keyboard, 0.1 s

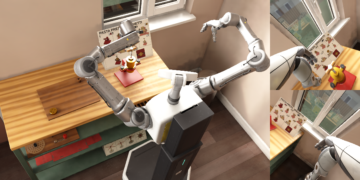R 586 1206 1468, 0 100 0, -51 0 86, 104, tips 9 -10 133, 25 112 135, 7 113 135, -11 113 131. L 16 1179 1332, 0 100 0, 16 0 -99, 52, tips 13 -17 134, 26 -86 136, 7 -84 135, -11 -44 71. Base. Camera 1554, 5 78 62, 100 -6 0

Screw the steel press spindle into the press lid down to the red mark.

L> a6 r2 s3
